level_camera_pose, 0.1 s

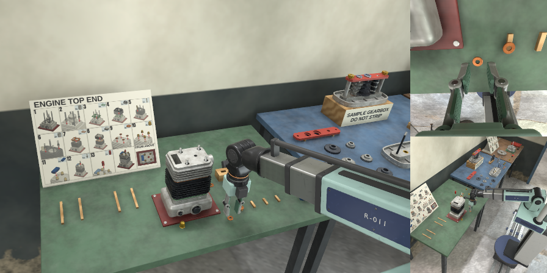R 151 810 839, 0 100 0, 93 0 36, 27. Base. Camera 850, 4 54 84, 100 -8 0
R538703460500600500593500536027 B500500500

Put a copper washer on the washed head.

R537707459
